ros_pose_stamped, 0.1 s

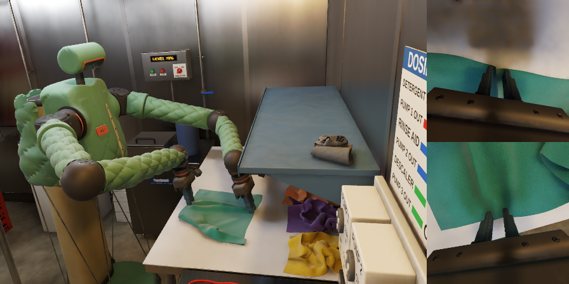R 589 -133 915, 17 -1 -99, -5 -100 0, 20. L 857 -155 916, 28 -3 -96, -9 -100 0, 20. Base. Camera 1104 -1336 1646, -29 89 -34, 96 28 -8
right_pose: {position: {x: 0.5888, y: -0.1331, z: 0.9150}, orientation: {x: 0.996, y: -0.027, z: 0.085, w: 0.002}}
right_gripper: {position: 0.0205}
left_pose: {position: {x: 0.8567, y: -0.1550, z: 0.9158}, orientation: {x: 0.989, y: -0.043, z: 0.141, w: 0.008}}
left_gripper: {position: 0.0202}
base: {forward: 0.0000, left: 0.0000, turn_left: 0.000}

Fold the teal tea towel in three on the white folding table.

right_pose: {position: {x: 0.5890, y: -0.1328, z: 0.9126}, orientation: {x: 0.996, y: -0.029, z: 0.085, w: 0.001}}
right_gripper: {position: 0.0167}
left_pose: {position: {x: 0.8565, y: -0.1551, z: 0.9130}, orientation: {x: 0.989, y: -0.043, z: 0.141, w: 0.008}}
left_gripper: {position: 0.0172}
